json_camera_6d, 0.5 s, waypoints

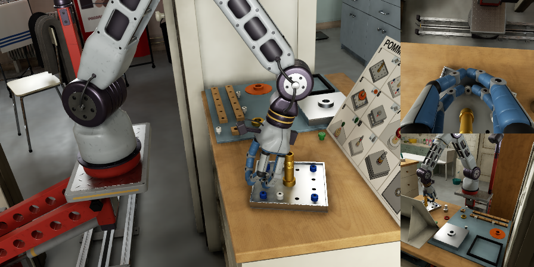R 135 107 934, -24 87 42, -16 -46 87, 0, tips 18 -8 146, 18 5 146, -18 15 146, -18 -13 147. Base. Camera 600, -11 -87 -48
{"arm": {"position": [0.135, 0.107, 0.934], "rotation": [-0.956, -0.143, -0.256, -0.165, -0.463, 0.871], "gripper": 0.000, "thumb": [0.018, -0.008, 0.146], "index": [0.018, 0.005, 0.146], "middle": [-0.018, 0.015, 0.146], "ring": [-0.018, -0.013, 0.147]}, "base": [0.000, 0.000, 0.000]}

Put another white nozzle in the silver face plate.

{"arm": {"position": [0.136, 0.110, 0.936], "rotation": [-0.955, -0.138, -0.263, -0.173, -0.461, 0.870], "gripper": 0.000, "thumb": [0.018, -0.006, 0.145], "index": [0.018, 0.002, 0.145], "middle": [-0.018, 0.010, 0.145], "ring": [-0.018, -0.007, 0.145]}, "base": [0.000, 0.000, 0.000]}
